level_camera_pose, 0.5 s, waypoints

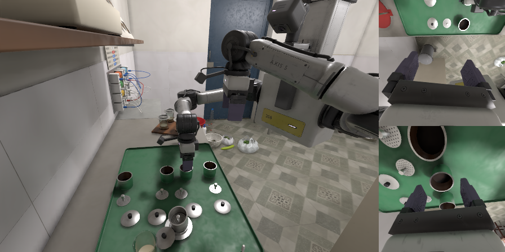R -4 441 587, 0 100 0, -16 0 99, 74. L 131 177 489, 0 100 0, 4 0 100, 94. Base. Camera 1329, 1 43 90, 100 -2 0
R499610397500600500484500599074 L533544372500600500504500600094 B500500500

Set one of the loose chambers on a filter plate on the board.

R499619396500600500484500599074
